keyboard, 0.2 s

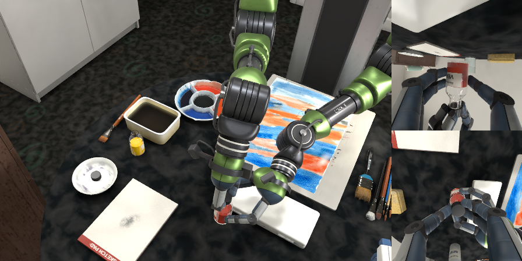R 63 679 410, 0 100 0, 40 -1 92, 17, tips 0 -17 144, 12 16 146, -12 18 146. L 68 740 415, -87 35 -34, 37 0 -93, 31, tips 0 25 144, 12 -23 146, -12 -23 146. Camera 835, 0 75 66, 100 0 0

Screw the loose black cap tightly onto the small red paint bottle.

R> f4 x15 L> x15
